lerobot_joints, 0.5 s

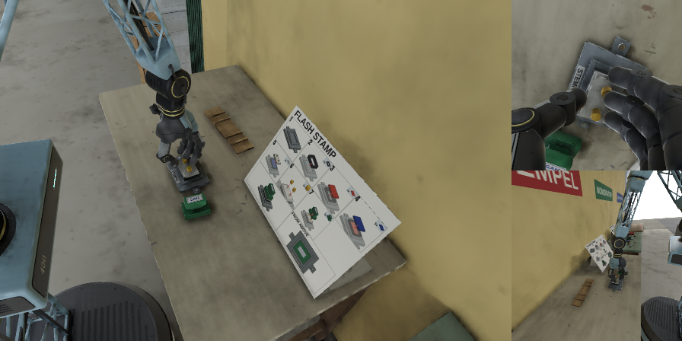R joints -42 36 -3 127 5 17 4, 450 324 873, 1 1 -100, 85 52 1, 19, tips 0 -24 176, 30 21 178, 0 18 176, -30 21 178. Torso joints 556. Base. Camera 423 -394 1616, 24 62 -75, 96 -28 8
{"j1.pos": -41.9, "j2.pos": 35.5, "j3.pos": -2.6, "j4.pos": 127.1, "j5.pos": 5.1, "j6.pos": 16.8, "j7.pos": 3.7, "grip.pos": 12, "thumb_x.pos": 0.0, "thumb_y.pos": -23.7, "thumb_z.pos": 175.8, "index_x.pos": 30.3, "index_y.pos": 21.2, "index_z.pos": 177.6, "middle_x.pos": 0.0, "middle_y.pos": 18.5, "middle_z.pos": 175.6, "ring_x.pos": -30.3, "ring_y.pos": 21.4, "ring_z.pos": 177.8, "t1.pos": 555.6, "forward.pos": 0.0, "left.pos": 0.0, "turn_left.pos": 0.0}

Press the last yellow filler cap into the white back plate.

{"j1.pos": -41.7, "j2.pos": 36.4, "j3.pos": -2.4, "j4.pos": 127.0, "j5.pos": 5.2, "j6.pos": 16.6, "j7.pos": 3.6, "grip.pos": 17, "thumb_x.pos": 0.0, "thumb_y.pos": -23.9, "thumb_z.pos": 175.7, "index_x.pos": 30.3, "index_y.pos": 21.1, "index_z.pos": 177.6, "middle_x.pos": 0.0, "middle_y.pos": 25.3, "middle_z.pos": 180.7, "ring_x.pos": -30.3, "ring_y.pos": 21.8, "ring_z.pos": 177.8, "t1.pos": 554.6, "forward.pos": 0.0, "left.pos": 0.0, "turn_left.pos": 0.0}
